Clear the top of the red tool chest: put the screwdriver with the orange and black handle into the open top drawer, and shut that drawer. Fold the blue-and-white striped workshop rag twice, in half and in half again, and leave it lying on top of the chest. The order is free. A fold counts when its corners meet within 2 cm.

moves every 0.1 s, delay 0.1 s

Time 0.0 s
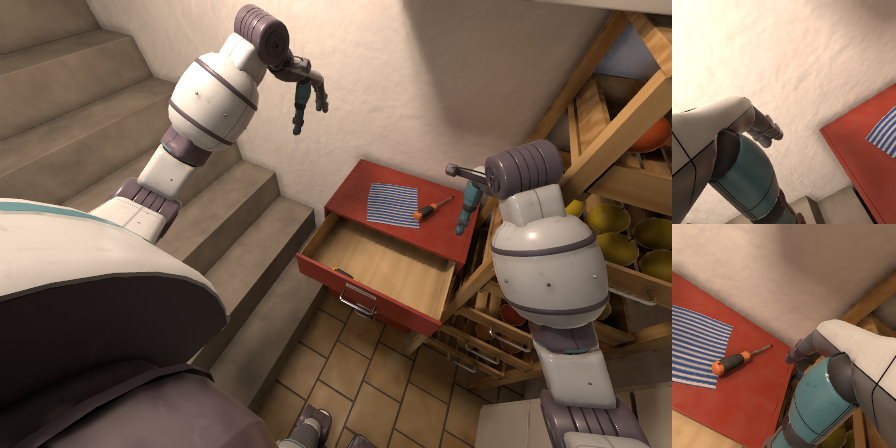C551 R586622361500600500548500588119t521486652i530630654m506630655e605633249 L482595429500600501453501412119t521513652i530370654m506370654e398601341

hold
L504502499500503500500t500497501i500503501m500504500
L510506497500507500500t500493501i500507501m500507500
L518510494500511500500t500490501i500510501m500510500
L524513493501515500500t500489500i500511500m500511500
L527514492501518500500t500490500i500510500m500511500
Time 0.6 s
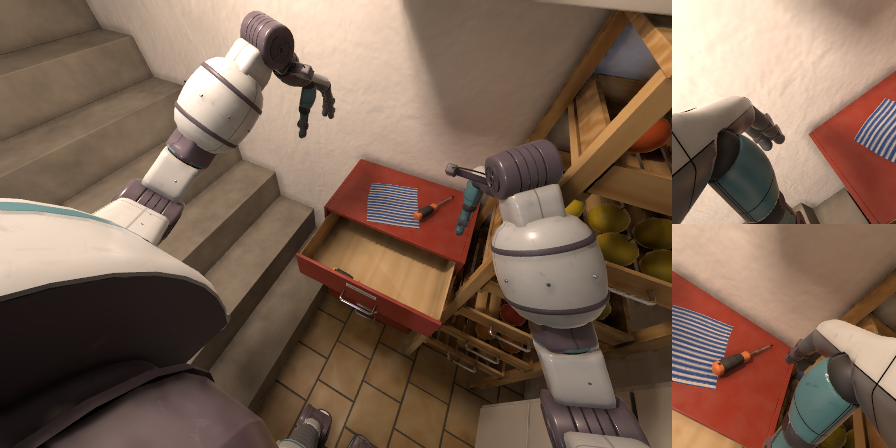C551 R586622362500600500548500588119t521486652i530630654m506630655e605633249 L489599426500600501439501420102t522503653i530381655m506380654e400603341

L528515491501519500500t500490500i500510500m500511500
L528516491500518499500t500489500i500510500m500511500
L528516491500518499500t500488500i500511500m500511500
L528516491501519499500t500488500i500511500m500511500
L529515491501519499500t500495500i500505500m500506500
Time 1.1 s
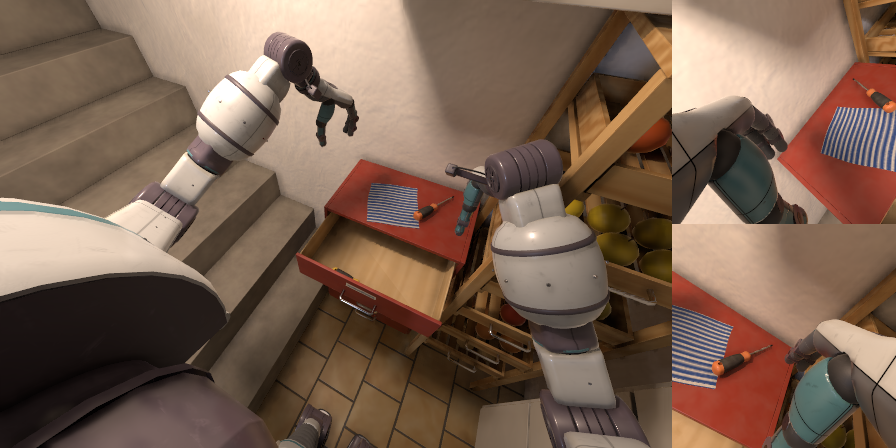C551 R586622361500600500548500588119t521486652i530630654m506630655e605633249 L503607422500600502418501443072t522489653i530396655m506395654e405606342

L528516491500519500500t500493500i500504500
L528515492500518500500t500502500i500501500m500501500
L528515492500518500500t500498500i500504500m500504500
L528516491501519499500t500498500i500502500m500501500
L528515491501519499500t501486499i500509499m500504499
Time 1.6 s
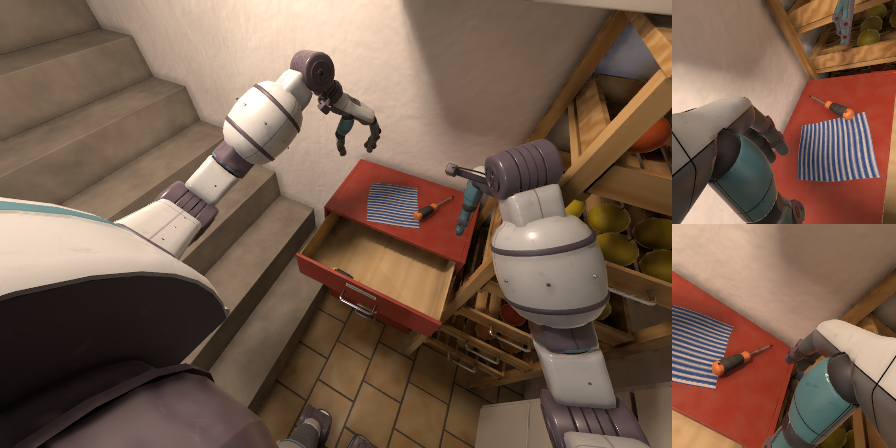C551 R586622362500600500548500588119t521486652i530630654m506630655e605633249 L518615418501600503403501475061t522484653i530402655m506402655e415608345

L528515491500518500500t500499500i500501500m500502500
L529515491500518500500t500498500i500502500
L529516491501519500500t499505500i500497500
L528516491501519500500
L528515492500519500500
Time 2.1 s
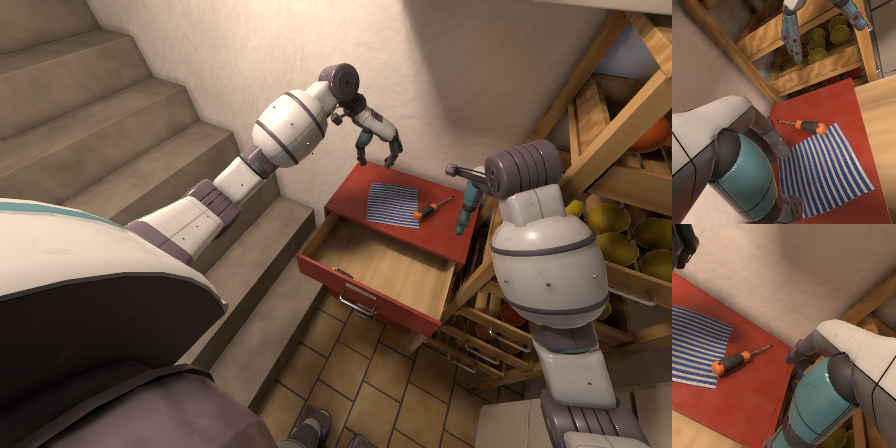C551 R586622361500600500548500588119t521486652i530630654m506630655e605633249 L533624413502600504401502510054t522479653i530405655m506404654e427609348

L528515491500519500500
L528515491501518500500
L528515491501518500500
L529515491500519500500
L529516492500519500500
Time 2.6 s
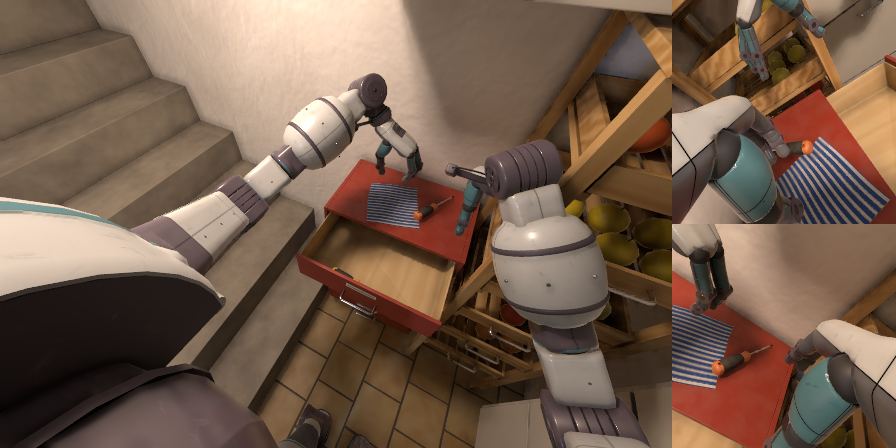C551 R586622362500600500548500588119t521486652i530630654m506630655e605633249 L550633408504600504412501547056t521481653i530404654m506404654e447608352

L529516492501518500500
L528515491501518500500
L528514491501518500500
L528515491501518500500
L527515492501518500500
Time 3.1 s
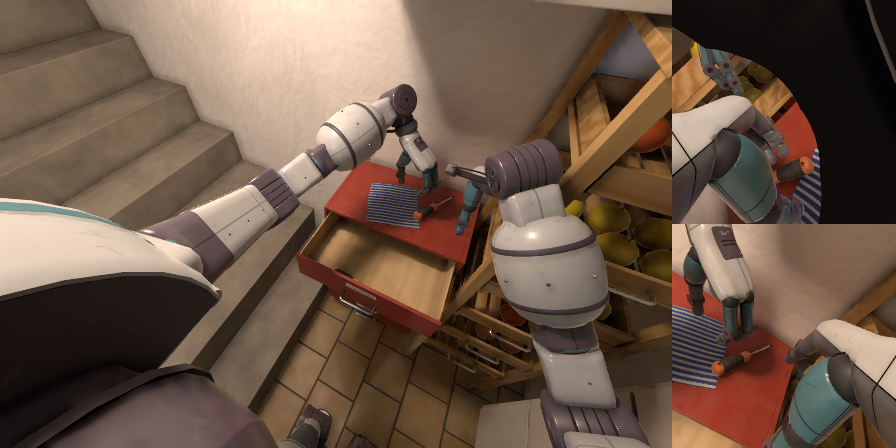C551 R586622362500600500548500588119t521486652i530630654m506630655e605633249 L564640404505600504430501572056t521481653i530404654m506404654e462605353

L523512493501515500500
L517509495501511500500
L510505497501507500500
hold
hold
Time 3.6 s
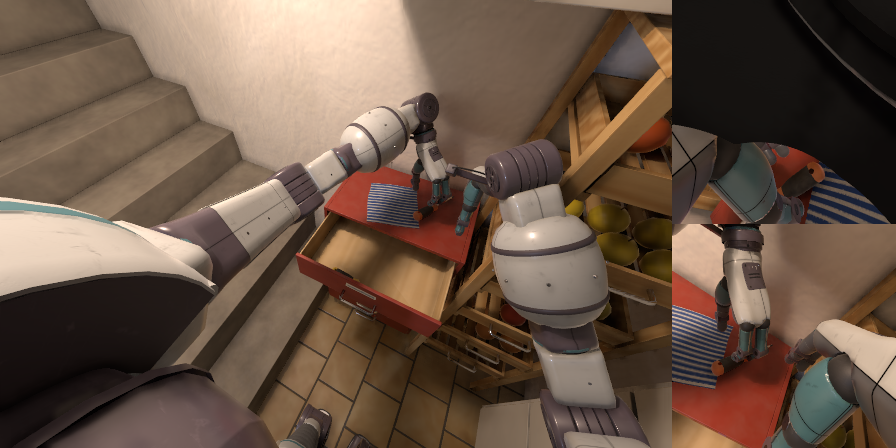C551 R586622362500600500548500588119t521486652i530630654m506630655e605633249 L574646401506600504448500585056t521481653i530404654m506404654e476601353

hold
L501502500
L507508500
L513516499
L518524499
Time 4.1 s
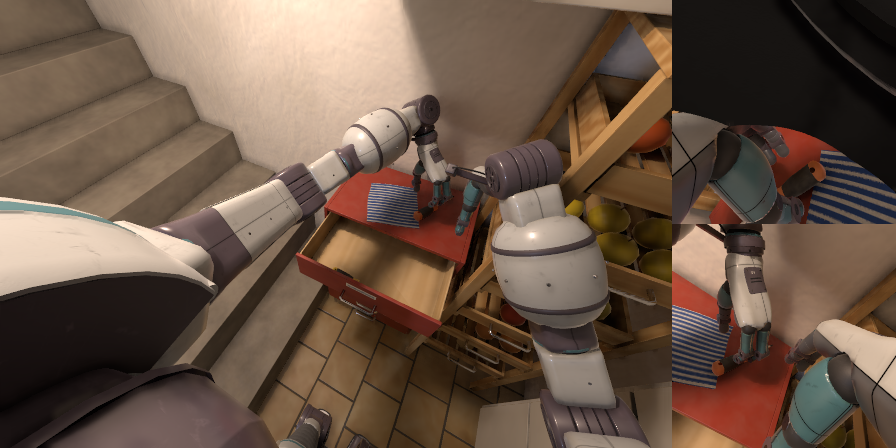C551 R586622362500600500548500588119t521486652i530630654m506630655e605633249 L576649401506600503448500585056t521481653i530404654m506404654e480601353

L519528499
L512528499
L505524500
L500518500
L500511500
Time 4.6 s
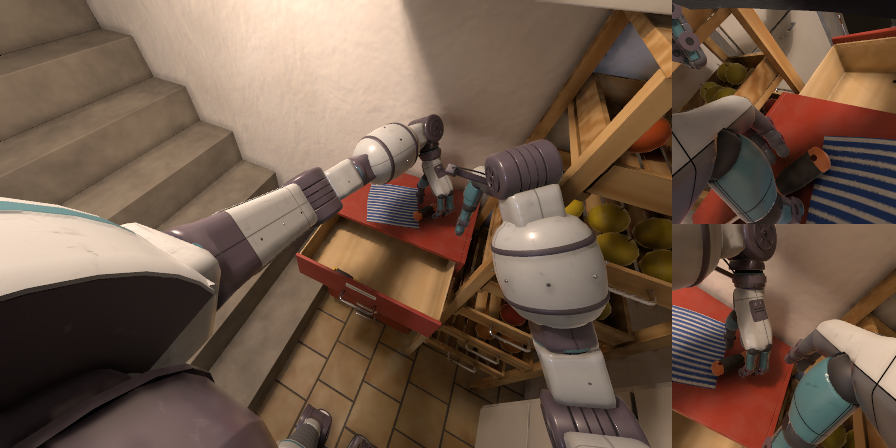C551 R586622361500600500548500588119t521486652i530630654m506630655e605633249 L581662400506600503448500585056t521481653i530404654m506404654e487601350

L500509500
L500509500
hold
hold
L500503500
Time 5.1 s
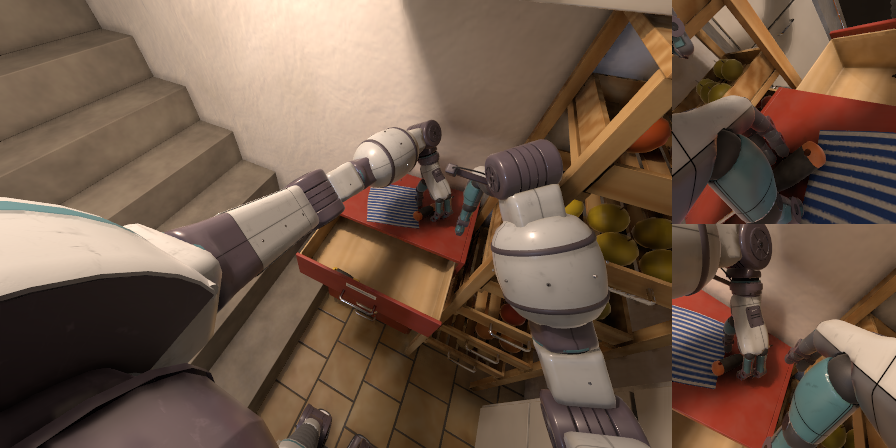C551 R586622362500600500548500588119t521486652i530630654m506630655e605633250 L582665401506600503448500585056t521481653i530404654m506404654e488602350

hold
Lt500498500i500501500m500502500
L500500500t500495500i500504500m500505500
L500498500
Lt500495500i500504500m500505500
L500498500t500496500i500504500m500505500
Li500504500m500505500
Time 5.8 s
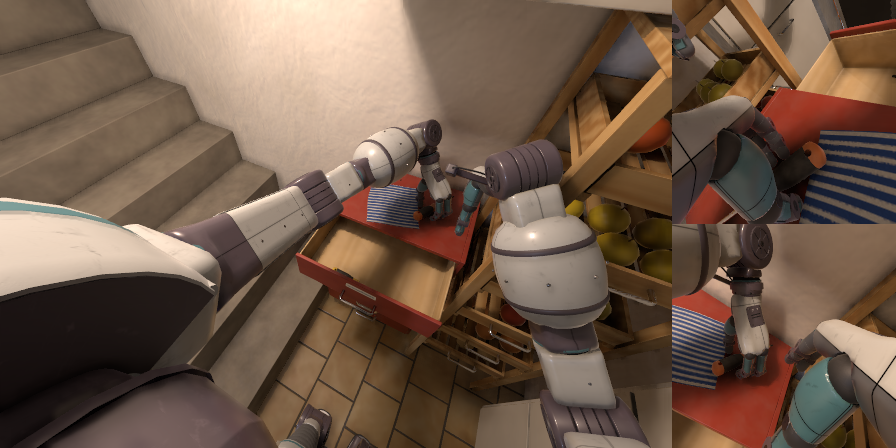C551 R586622361500600500548500588119t521486652i530630654m506630655e605633249 L581664400506600504448500585046t521476653i530408654m506410654e487602349

Lt500497500i500504500m500505500
Lt500497500i500504500m500505500
Lt500496500i500504500m500505500
L500500500i500504500m500505500
Lt500496500i500504500m500505500
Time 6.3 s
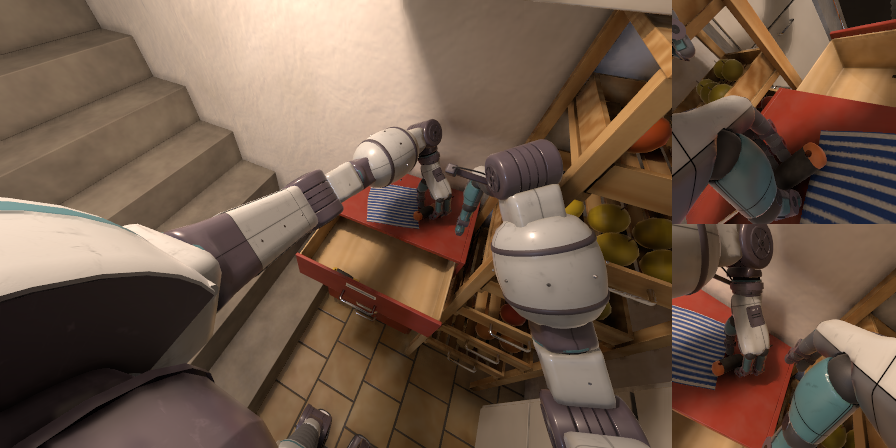C551 R586622361500600500548500588119t521486652i530630654m506630655e605633249 L581664400506600504448500585033t521470653i529415654m506418654e487602349

Lt500496500i500504500m500505500
Lt500496500i500504500m500505500
Lt500501500i500504500m500501500
Lt501491498i500505499m500503498
Lt502479495i500511497m500506497
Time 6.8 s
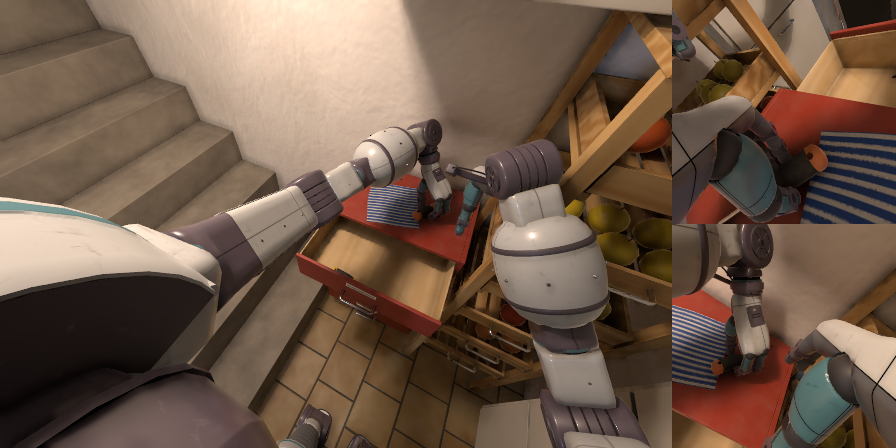C551 R586622362500600500548500588119t521486652i530630654m506630655e605633249 L582664400506600504448500585028t521469653i529419655m506422655e487602349

Lt503470491i500516495m500509496
Li500516494
Lt503472491i500518494m500511496
L500498499
L497488499
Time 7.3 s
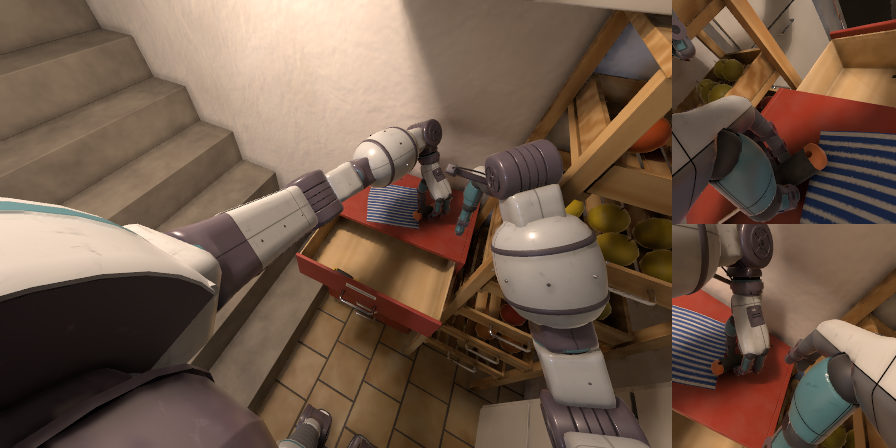C551 R586622361500600500548500588119t521486652i530630654m506630655e605633249 L581664400506600504448500585024t522465653i530419654m505422654e487602349

L493478499500499500500m501511496
L487473494500494500500
L483476487499488500500
L482486484499484500500
L485494484500482500500
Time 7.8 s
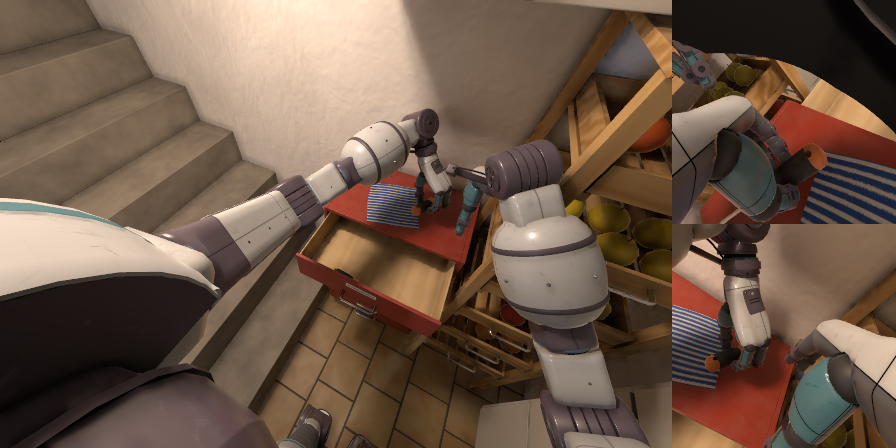C551 R586622361500600500548500588119t521486652i530630654m506630655e605633249 L576653396505600505438500578024t522465653i530420654m506422655e476607350

L487500483499481500500
L487501483499481500500e464521488
L487501483500482499500
L486501483500482499500
L487501482499482500500
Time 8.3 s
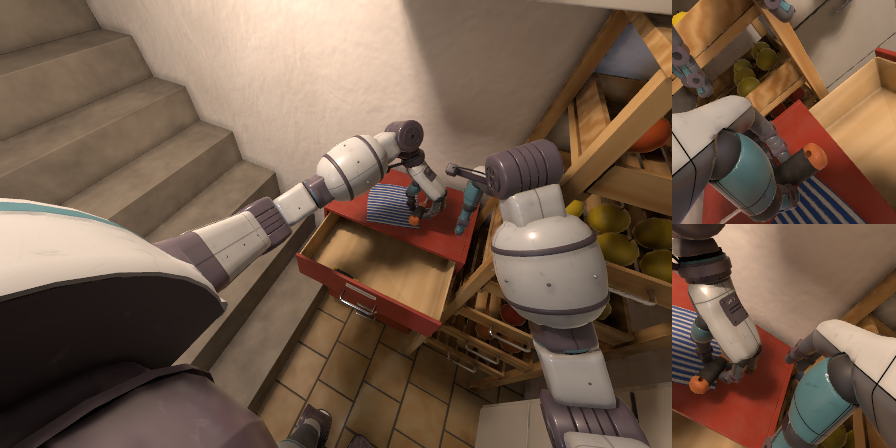C551 R586622361500600500548500588119t521486652i530630654m506630655e605633249 L568653388503600506415499552024t522465653i530420654m506422655e457619344

L487500483499482500500
L487501483500482500500
L487501483500481500500
L487501483500481500500
L487500482500482500500
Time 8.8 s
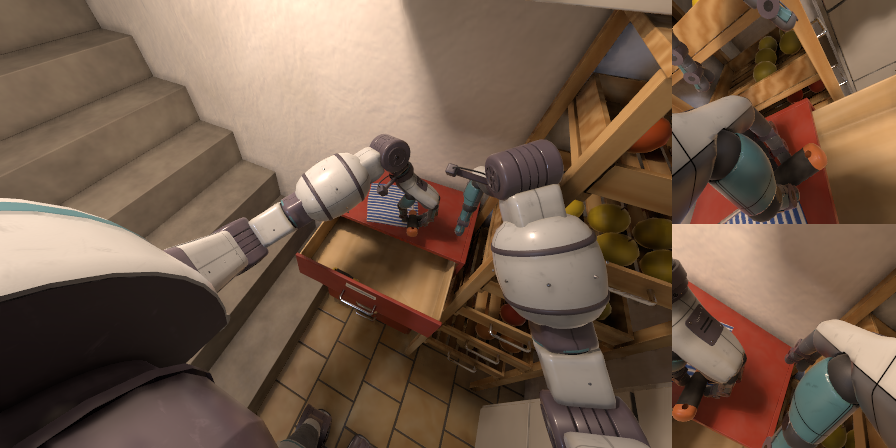C551 R586622361500600500548500588119t521486652i530630654m506630655e605633249 L561653378501600506402499519024t522465653i530420654m506422655e442627335

L487501482500482500500
L488501483501482500500
L487501483501482500500
L487501483500482500500
L487501483500481500500
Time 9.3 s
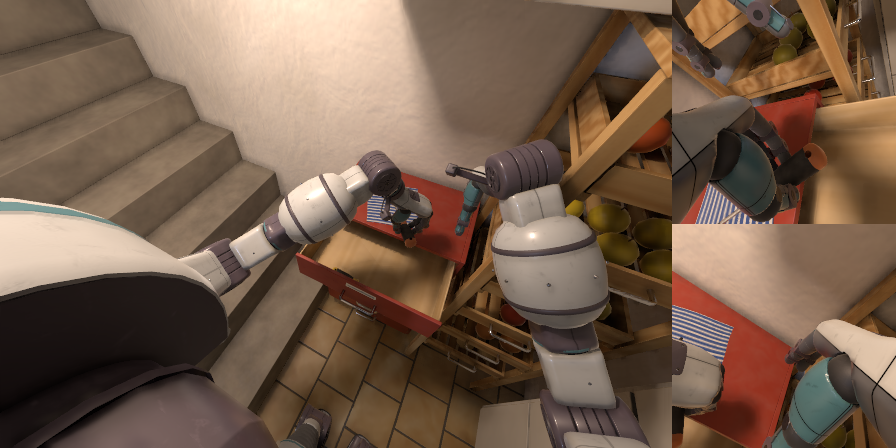C551 R586622361500600500548500588119t521486652i530630654m506630655e605633249 L554653369499600507401500485024t522465653i530420654m506422655e431634325

L487502483500481500500
L488504483500482501500
L488507483500482501500
L489511484501482501500
L490518484501482501500
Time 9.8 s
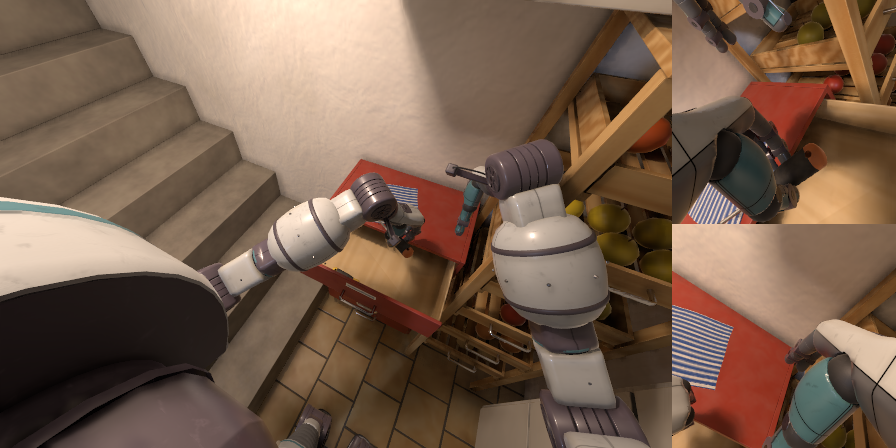C551 R586622361500600500548500588119t521486652i530630654m506630655e605633249 L547655360497600505412500452024t522465653i530420654m506422655e426641312

L493531485501484501500
L496543488500486500500
L499550491500490500500
L500550494501493501500
L501541496501495501500
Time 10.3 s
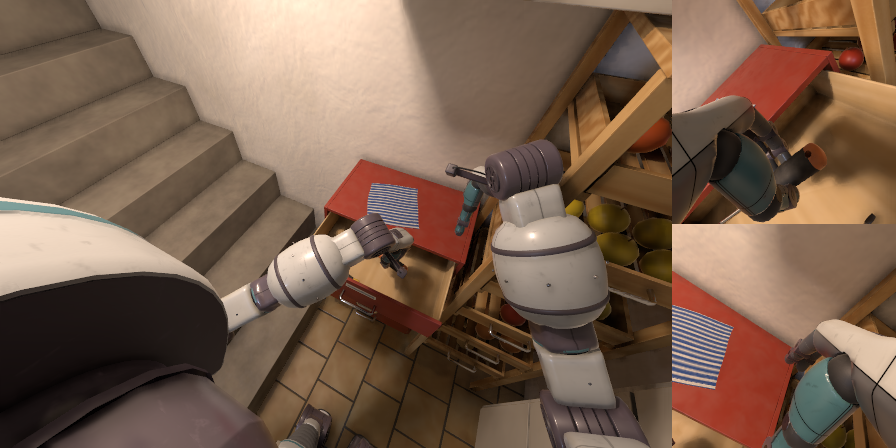C551 R586622361500600500548500588119t521486652i530630654m506630655e605633249 L544675354496600504427500431024t522465653i530420654m506422655e425649295

L501529497501497500500
L501516498
hold
hold
hold
L500510500
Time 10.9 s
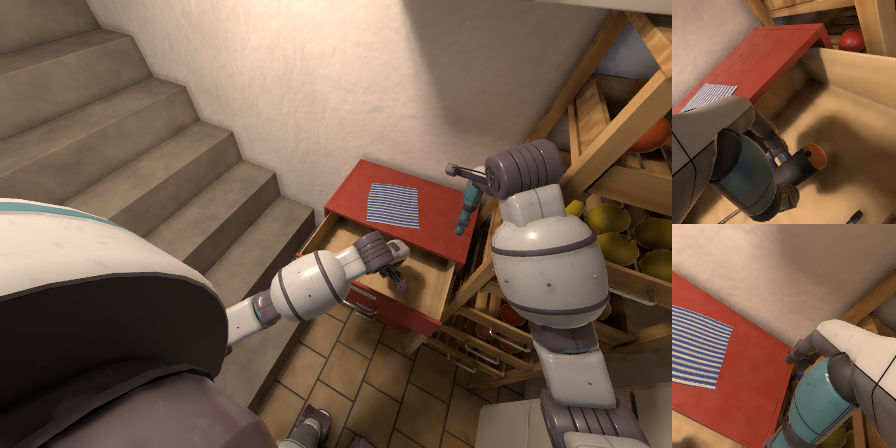C551 R586622361500600500548500588119t521486652i530630654m506630655e605633249 L545685353495600505430500429024t522465653i530420654m506422655e425652288

L500519500
L500521500
L500518500
L500515500
L500512499
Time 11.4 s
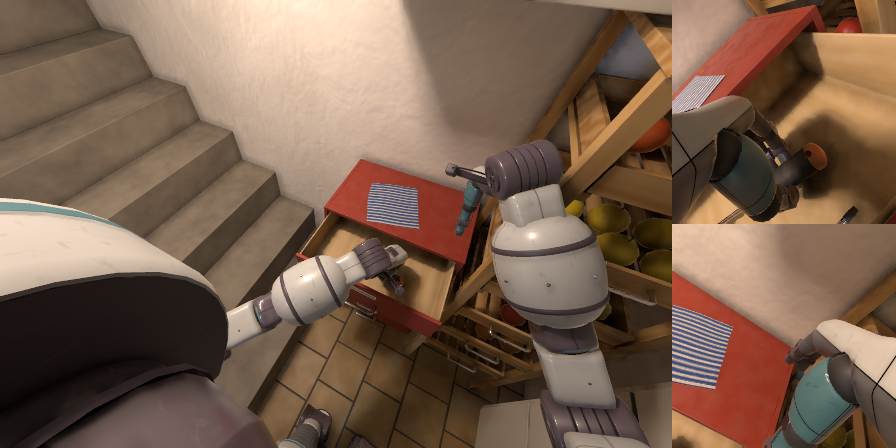C551 R586622361500600500548500588119t521486652i530630654m506630655e605633249 L545693353495600505430500429024t522465653i530420654m506422655e424652286

L500506500
Lt502473492m501512495
hold
hold
Lt501486497i499509498m500506498
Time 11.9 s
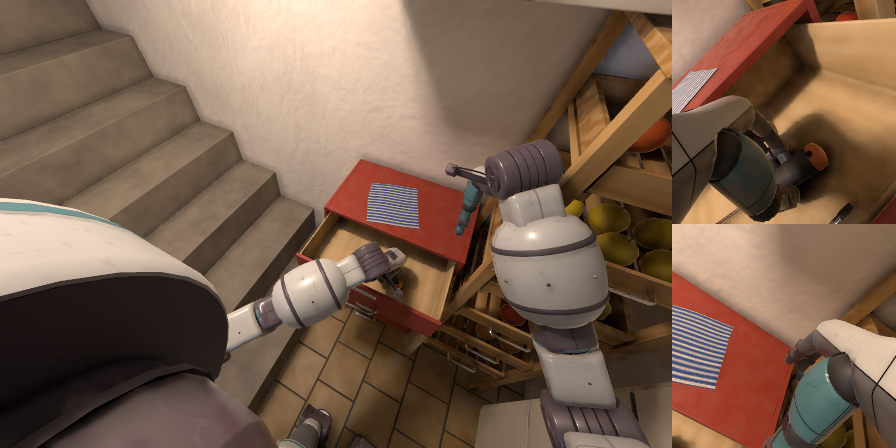C551 R586622362500600500548500588119t521486652i530630654m506630655e605633249 L545697353495600505430500429024t522466653i530420654m506423655e424653285

Lt500499500i500499500m499500500
Lt500501500m500499500
Lm500499500
Li500499500m500499500
Lt500500499m500499500
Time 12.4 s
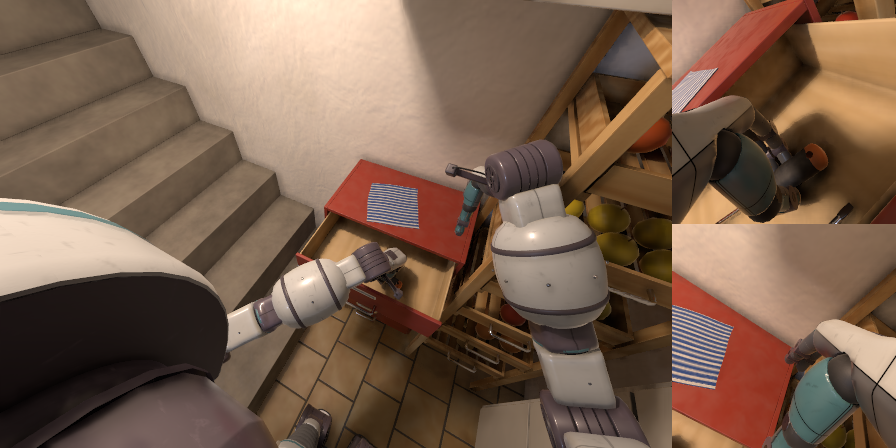C551 R586622361500600500548500588119t521486652i530630654m506630655e605633249 L545697353495600505430500429028t522468653i530418654m506421655e424653285

Lt500504500i500495500m500495500
Lt500506500i500493500m500490499
Li500495500m500492499
Lt500502500i500499500m500496500
Lt500499500
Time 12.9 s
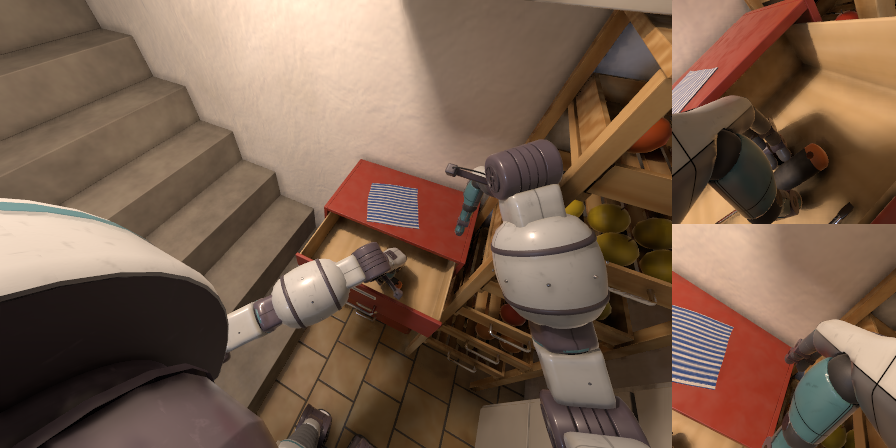C551 R586622361500600500548500588119t521486652i530630654m506630655e605633249 L545697353495600505430500429041t522473653i530411655m506412654e424653285

hold
hold
L500489500
L500476500
L500463500
L500456499
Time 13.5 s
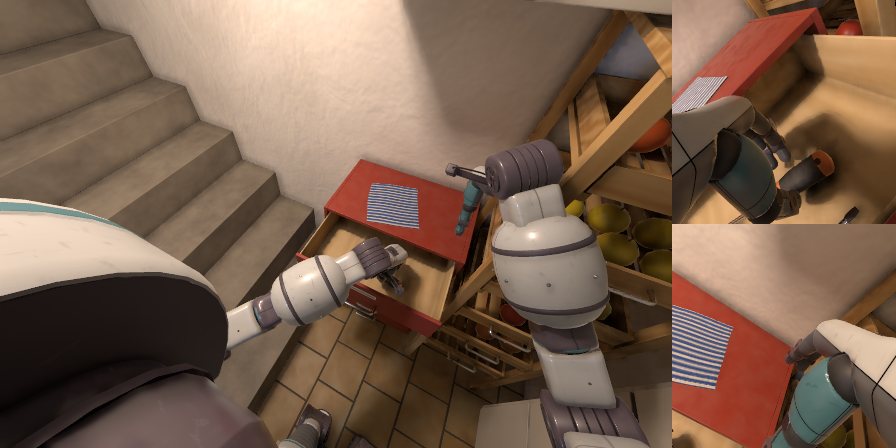C551 R586622361500600500548500588119t521486652i530630654m506630655e605633249 L545690353495600505430501429039t522472653i530412655m506412655e424652286

L500451499
L500450497
L499456485500504502500
L497465471501508502500
L496480458502512502500
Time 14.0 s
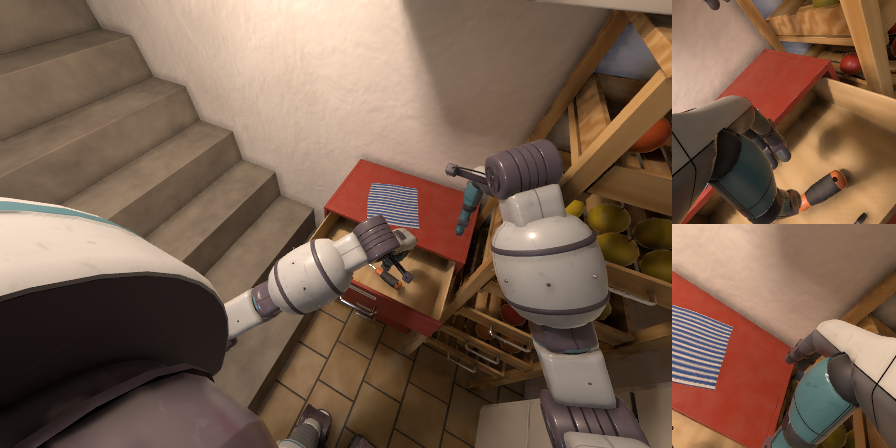C551 R586622361500600500548500588119t521486652i530630654m506630655e605633249 L544666349495600506427500431039t522472653i530412655m506412655e427651292

L495492451503514502500
L494499448503514503500
L495501447503514503500
L495501448503514502500e482497492
L495502448502514502500e483497492
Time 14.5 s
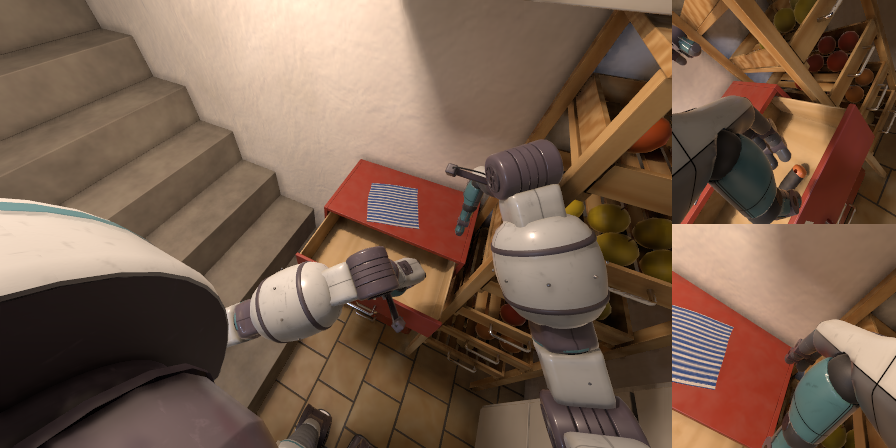C551 R586622361500600500548500588119t521486652i530630654m506630655e605633249 L541662320494599515411501454039t522472653i530412655m506412655e416650287

L495510451502514502500
L495520456502512502500
L497534470501508502500
L499544485500504501500
L500549496
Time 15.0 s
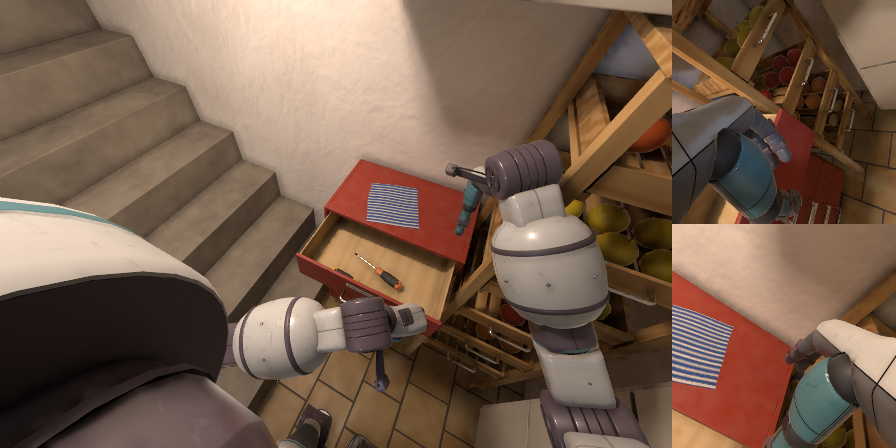C551 R586622362500600500548500588119t521486652i530630654m506630655e605633250 L540675301493598520405499470039t522472653i530412655m506412655e408649279

L500546501
L502533505
L504519509
L504507507
L502502503
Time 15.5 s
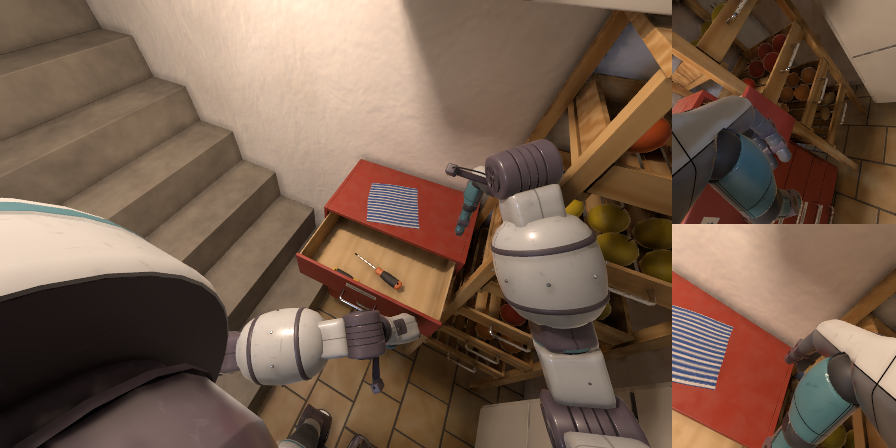C551 R586622362500600500548500588119t521486652i530630654m506630655e605633249 L541690304493598520404499470039t522472653i530412655m506412655e406649277

hold
hold
L505500510
L511500521
L516500530500500500500
L518500535m499498500
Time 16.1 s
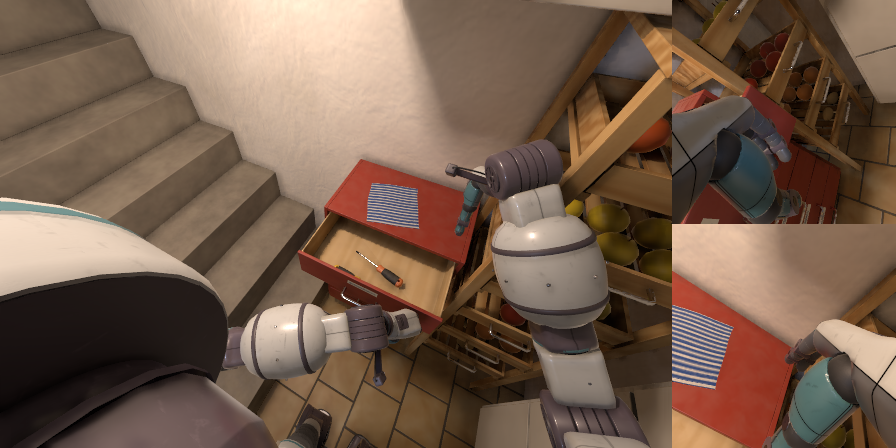C551 R586622362500600500548500588119t521486652i530630654m506630655e605633250 L543690308494598520404500471038t522472653i530412655m506414655e409649280

L519500536e520499527
L520500536e521498527
L520500537e521499523
L520500537
L519500536
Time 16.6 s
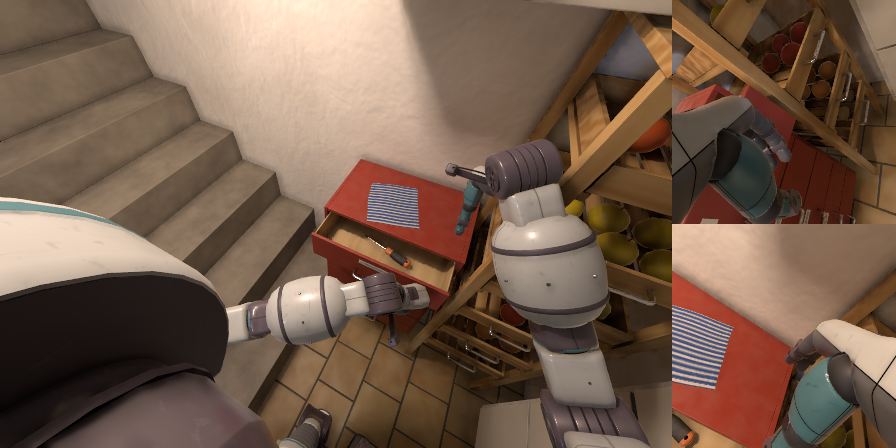C551 R586622362500600500548500588119t521486652i530630654m506630655e605633250 L553690326493598520404500471039t522472653i530412655m506413654e420649293

L519500535
L518500533
L516500530
L512500524
L508500516
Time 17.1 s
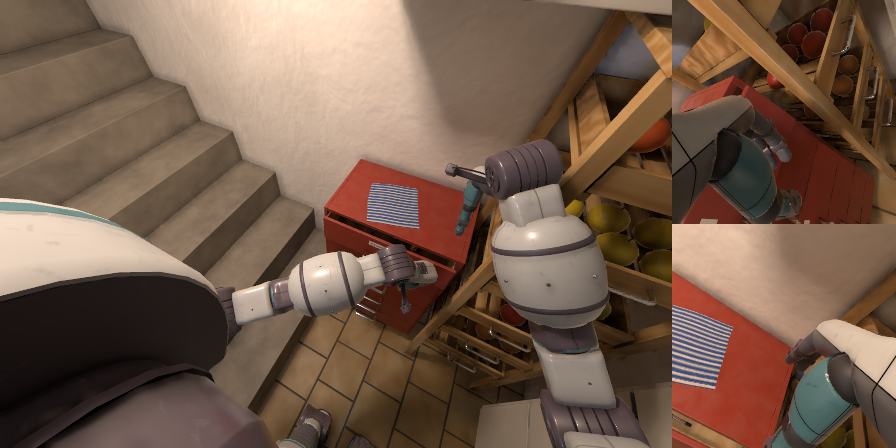C551 R586622362500600500548500588119t521486652i530630654m506630655e605633249 L563691344493598520404499471039t522472653i530412655m506412655e431647303

L506500511
L505500510
L504500509
Lm498493500
Lm498491501
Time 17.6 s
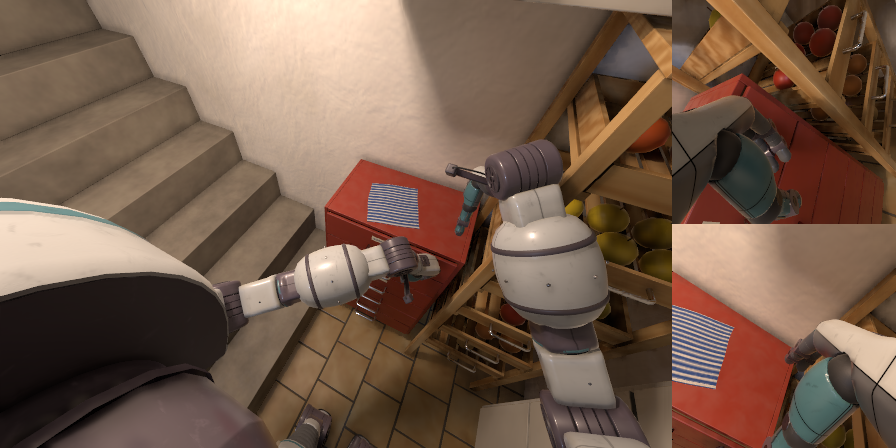C551 R586622362500600500548500588119t521486652i530630654m506630655e606633250 L566690349495598521404501472036t522472653i530412655m507418654e434647306

Lm497489501
L502499505t499501500i500499500m497486501
L496496499t499502500i500498500m497484501
L491489492m497484501
L486476490m497488501
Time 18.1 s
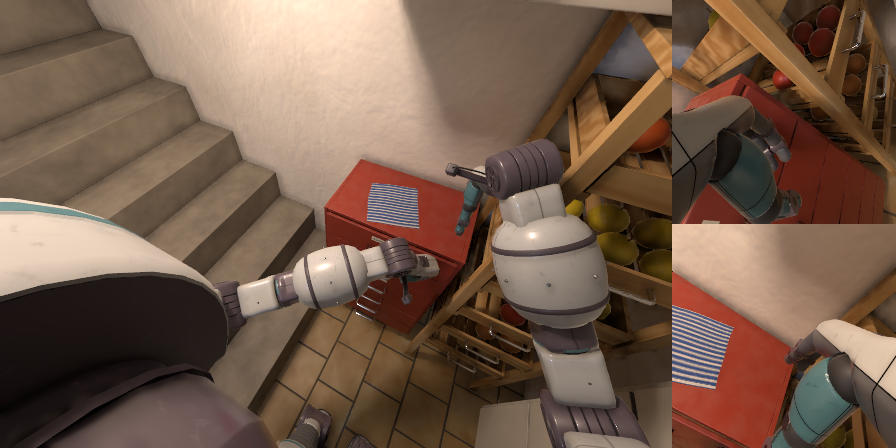C551 R586622362500600500548500588119t521486652i530630654m506630655e605633250 L564689348495597522404501472042t521473653i530411655m505409654e431646305

L484465492498499501500m499497500
L486455499m501506500
L489450506m502509500
L490450511
L492452515499501501500
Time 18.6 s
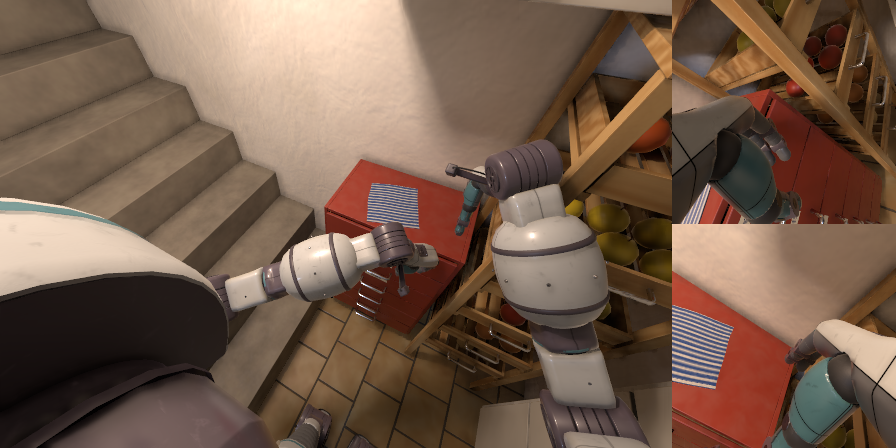C551 R586622362500600500548500588119t521486652i530630654m506630655e605633249 L557668347494598520404501471044t521474653i530411655m505408655e427642311

L493459525498503501500
L494468536496505500500
L497483546495507500500
L500495551494509500500
L501501553494510500500
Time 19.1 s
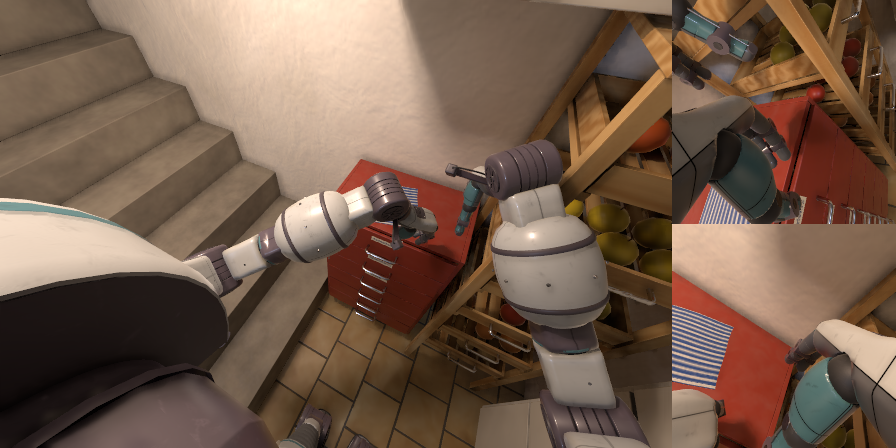C551 R586622362500600500548500588119t521486652i530630654m506630655e605633249 L555652362495599516402499478043t521474653i530411655m505410655e428634324

L502502554494510499500
L502503553494509499500
L502503552495509499500
L502503552495509499500
L501503553495509499500
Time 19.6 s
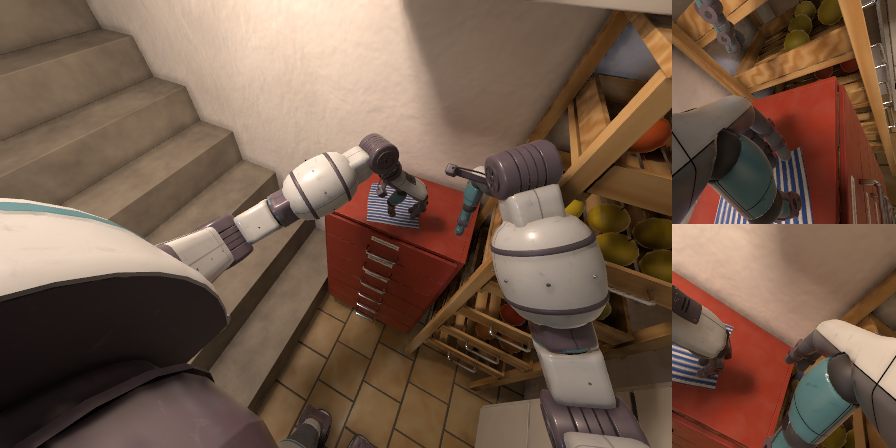C551 R586622362500600500548500588119t521486652i530630654m506630655e605633249 L556654392498600505400498498043t521474653i530411655m505410655e437622340

L501503553495509499500
L502503553495509499500
L502503551495509500500
L503503548496509500500
L502502538498507500500
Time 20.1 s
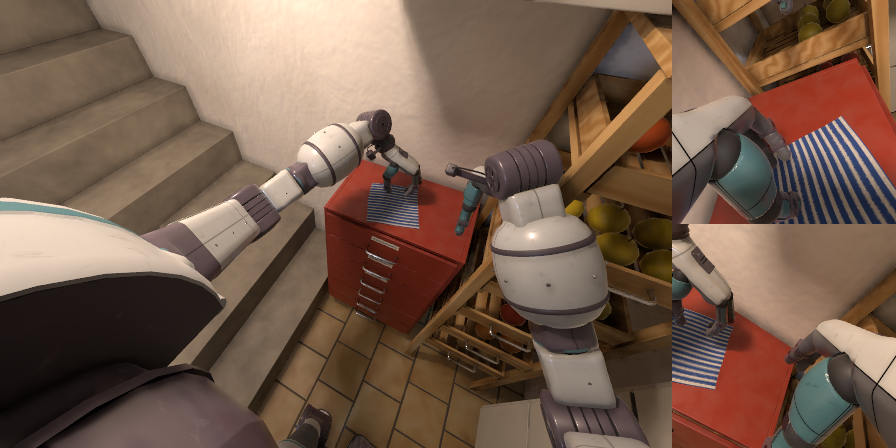C551 R586622361500600500548500588119t521486652i530630654m506630655e605633249 L556656417499600495401500514043t521474653i530411655m505410655e452611350

L501501526499504500500
L499501513
L499500505
L499500501501500501500
hold
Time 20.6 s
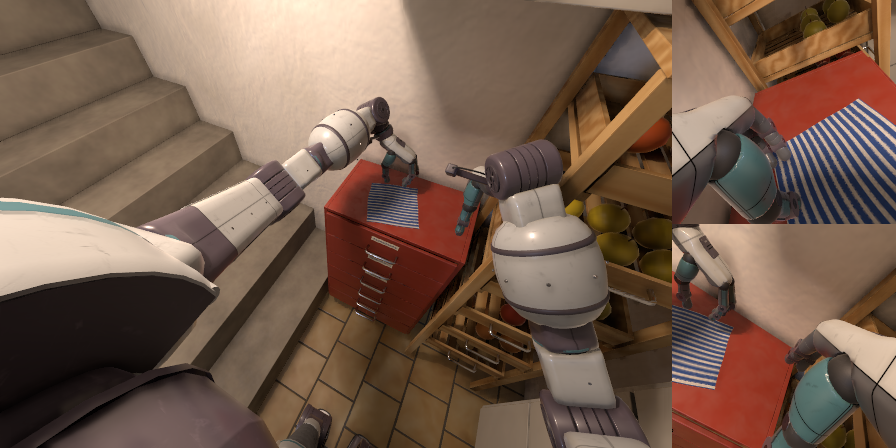C551 R586622362500600500548500588119t521486652i530630654m506630655e605633249 L557656429500600492402501521043t521474653i530411655m505410655e465602355

L501500500500500500500
hold
L500501500
L499508501
L498516502
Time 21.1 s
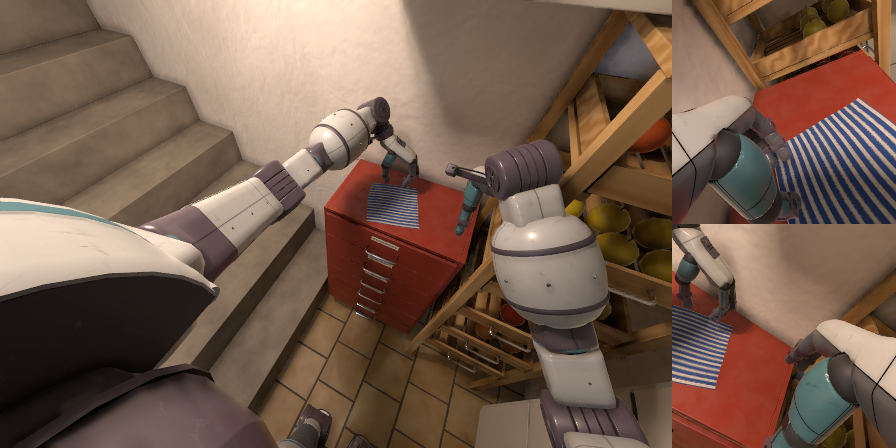C551 R586622361500600500548500588119t521486652i530630654m506630655e605633249 L557656429499600492402501522043t521474653i530411655m505410655e465601355

L499519502
L500515502500499499500
L500511502
L499510500
hold
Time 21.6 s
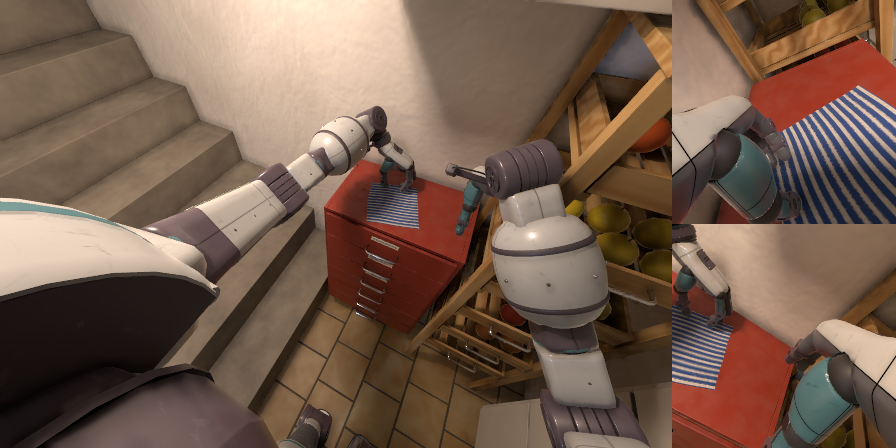C551 R586622361500600500548500588119t521486652i530630654m506630655e605633249 L556664430500600492402502521043t521474653i530411655m505410655e468603354

Lt500498500i500502500m500501500
Lt501495500i500504500m500502500
Lt501492499i500505499m500502500
Lm500502500
L499504500t500497500m500502500
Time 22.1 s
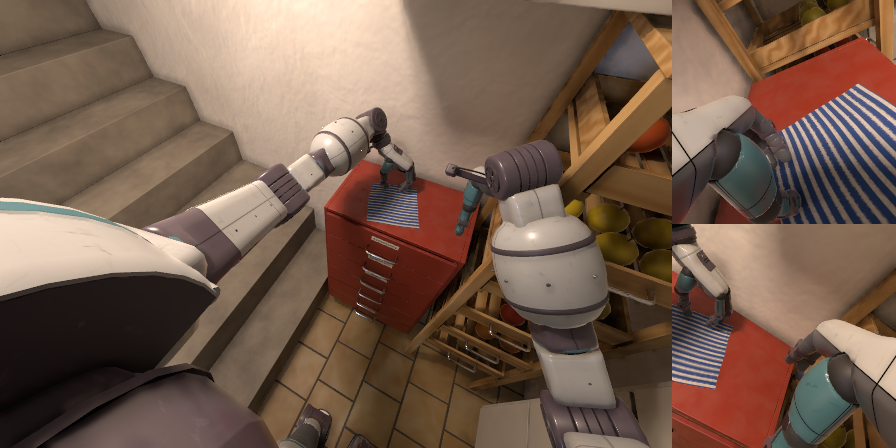C551 R586622362500600500548500588119t521486652i530630654m506630655e605633249 L557665431500600492402502521036t521470653i530414654m506412654e468603354

Lt500501500
Li500500501
R499500501t500501501i500499501m500498500
R495502502500501500500t500505501i500495501m500495500 L498504501500499500500t500503501i500499501
R490505502500502500500t500508501i500492501m500492500 L497503501500497501500
R485508503501503499500t500511501i500491500m500490500 L496503501499495501500m500500501
